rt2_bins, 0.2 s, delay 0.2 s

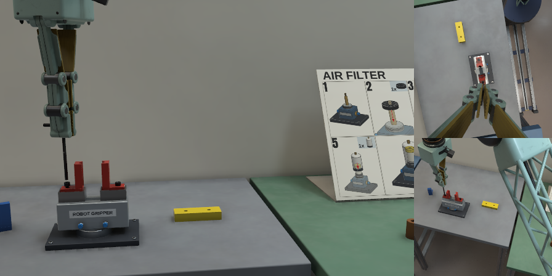R 707 -577 199, 0 0 -100, 32 95 0, 4. Camera 597 257 336, -15 -97 -20, -99 15 0

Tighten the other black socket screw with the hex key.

0 128 129 128 128 128 191 255
